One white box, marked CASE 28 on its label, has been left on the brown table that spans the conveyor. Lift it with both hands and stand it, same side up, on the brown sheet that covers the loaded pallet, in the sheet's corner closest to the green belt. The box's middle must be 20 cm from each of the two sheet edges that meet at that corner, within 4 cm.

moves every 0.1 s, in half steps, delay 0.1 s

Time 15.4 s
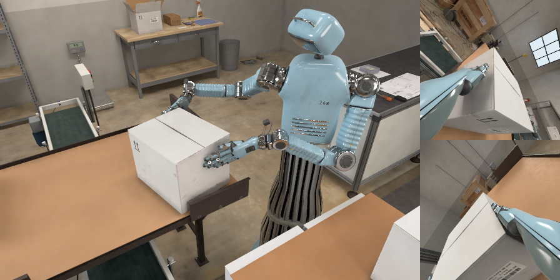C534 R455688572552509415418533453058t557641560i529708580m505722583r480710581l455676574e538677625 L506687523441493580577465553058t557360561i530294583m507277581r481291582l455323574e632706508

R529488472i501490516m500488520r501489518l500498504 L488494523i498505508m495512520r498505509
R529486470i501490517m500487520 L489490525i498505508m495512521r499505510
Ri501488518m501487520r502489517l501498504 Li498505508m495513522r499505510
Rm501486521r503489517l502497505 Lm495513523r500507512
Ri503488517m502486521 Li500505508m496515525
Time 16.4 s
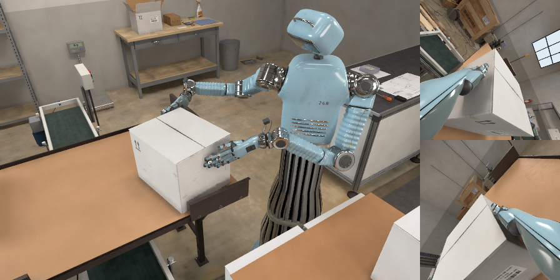C534 R455687572550509414418536456054t557641561i528704588m503718591r479706588l456673580e539675626 L506685521440493579575461554056t557360561i528296587m505279586r479293586l455323574e631706508

R531444469r506491513l501500500 L488442533m497520529e477450407
R529428470488472500500i505492512l500501498 L487420537493526518500i504505508m500521530r504507511e473444405
R527420470i505492511m504488517l500502497e464488493 L487406537i505505508m502522530r505506509e469436404
R527416470i505493510l499502497e460496486 L490406541i506505507m507521529r506505508e470428402
R529420470i504493509r506492512e460496486 L492416542i506504506m508521529r507505507e473424405
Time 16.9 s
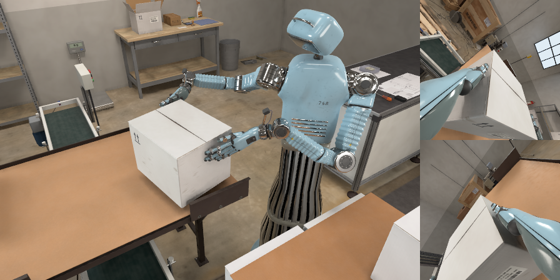C534 R455674572550509414418537456053t557641561i529702590m504717593r480705589l456674578e538669630 L505673520438495578573460555055t557360561i526296588m495281589r476295590l455323574e627699497

R529428470i504494509r506492511e460498484 L495426544i506503505m510522529r508504507e477432425
R529438470i504494508e459506480 L495438548m510522529e480440439
R527448472i504495508m503488517r505493510e460506482 L495452548i503502504m508523530r507504507e485448448
R527458472m503488517 L495462546m508523530r506504506e491456455
R529472470m503488517r504493511 L497478544m509524530e498468468
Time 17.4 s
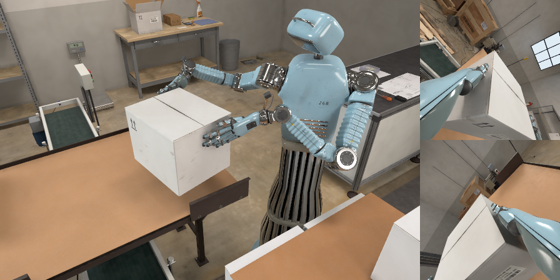C534 R455659572550508414418537456054t557641561i529703589m504718592r481705589l456675577e535667630 L504657520438495578574463556054t557360561i531297589m498281589r480295590l455323574e620687484

Ri504494509r504493511 Li501502503m510524530r505503505e502478477
R531488471i504494509 Lm511524530
Li500502502m511524530r504502504
Ri504494509 Li499502502m512525531
R528488468m503487519 L498492541i499501501m513525531r503502503
